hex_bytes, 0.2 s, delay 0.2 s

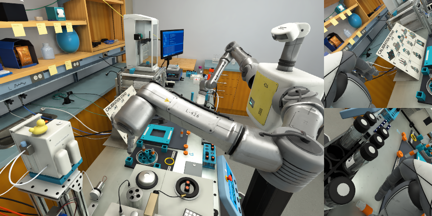R 313 679 1245, -18 97 14, -27 9 -96, 14, tips 15 29 134, 16 73 135, 6 46 80, -11 44 71. L -117 380 504, -12 96 23, 44 26 -86, 104, tips 9 10 133, 25 -112 135, 6 -113 135, -11 -113 131. Base. Camera 731, 1 46 89, 100 -3 0

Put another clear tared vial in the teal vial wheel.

800800800800800800DC1800800800800800800800800800800800800800800800800800800000800800800800800800800800800800800800800800800
